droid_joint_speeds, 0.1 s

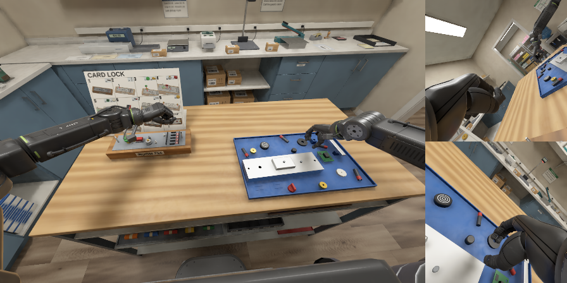R joints 86 85 -99 100 73 -43 23, 504 -452 87, -1 0 -100, 100 0 -1, 31, tips 12 17 105, 20 61 105, 6 61 105, -8 34 55, -18 33 50. L joints 82 51 -97 86 -1 31 77, 596 106 171, 29 -62 -73, -24 69 -68, 0, tips 29 -54 85, 17 -35 54, 4 -34 54, -8 -32 49, -19 -32 46. Torso joints 780. Base. Head -5 48. Camera 132 -8 548, 66 -6 -74, -9 -100 0

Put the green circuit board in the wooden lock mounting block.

[-0.13, 0.17, 0.04, -0.46, 0.73, 0.15, -0.98, 0.61, 0.000, 0.000, 0.000, 0.000, 0.000, 0.000, 0.000, 0.000, 0.000, 0.000, 0.000, 0.000, 0.000, 0.000, 0.000, 0.00, 0.00, 0.00, 0.00, 0.00, 0.00, 0.00, 1.00, 0.000, 0.000, 0.000, 0.000, 0.000, 0.000, 0.000, 0.000, 0.000, 0.000, 0.000, 0.000, 0.000, 0.000, 0.000, 0.000, 0.000, 0.000, 0.00, 0.00, 0.00]
